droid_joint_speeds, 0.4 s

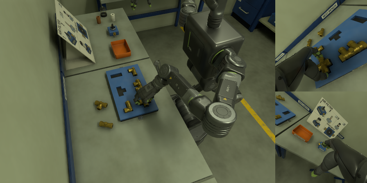R joints 95 118 -51 125 -73 84 -168, 255 -460 224, 0 0 -100, 100 0 0, 96, tips 15 -12 123, 21 106 124, 4 106 125, -13 107 122, -28 104 102. L joints 107 49 -104 133 54 -79 92, 425 150 44, 1 0 -100, -100 -3 -1, 59, tips 15 -10 125, 24 -83 126, 6 -83 125, -11 -43 56, -22 -42 51. Torso joints 230. Camera 610 658 835, -17 -58 -80, -96 28 -1

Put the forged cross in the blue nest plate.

[0.00, 0.00, 0.00, 0.00, 0.00, 0.00, 0.00, 0.00, 0.000, 0.000, 0.000, 0.000, 0.000, 0.000, 0.000, 0.000, 0.000, 0.000, 0.000, 0.000, 0.000, 0.000, 0.000, -0.04, 0.00, -0.02, -0.01, -0.06, 0.02, 0.00, 0.54, 0.000, 0.000, 0.000, 0.000, 0.000, 0.000, 0.000, 0.000, 0.000, 0.000, 0.000, 0.000, 0.000, 0.000, 0.000, 0.000]
